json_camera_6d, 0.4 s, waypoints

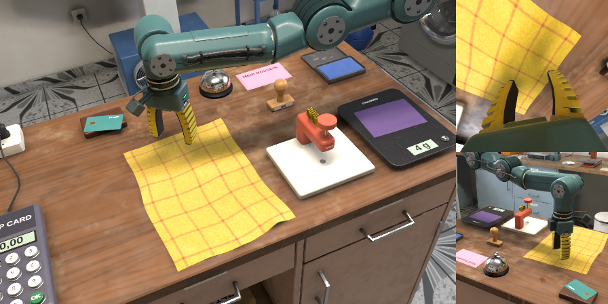R -115 -36 979, 7 73 68, -93 -19 30, 59. Base. Camera 673, -7 -72 -69
{"arm": {"position": [-0.115, -0.036, 0.979], "rotation": [-0.347, 0.661, -0.665, -0.935, -0.191, 0.299], "gripper": 0.059}, "base": [0.000, 0.000, 0.000]}

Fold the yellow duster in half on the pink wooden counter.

{"arm": {"position": [-0.116, -0.042, 0.977], "rotation": [-0.857, 0.395, -0.330, -0.510, -0.564, 0.649], "gripper": 0.038}, "base": [0.000, 0.000, 0.000]}
